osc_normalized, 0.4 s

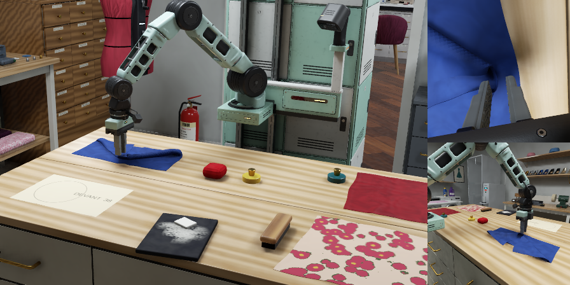R 660 -423 38, 0 0 -100, 100 -1 0, 20. Camera 2324 608 724, -88 -36 -32, -39 92 3

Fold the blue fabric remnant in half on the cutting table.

[-0.154, -0.043, 0.174, 0.001, 0.001, -0.308, 0.49]
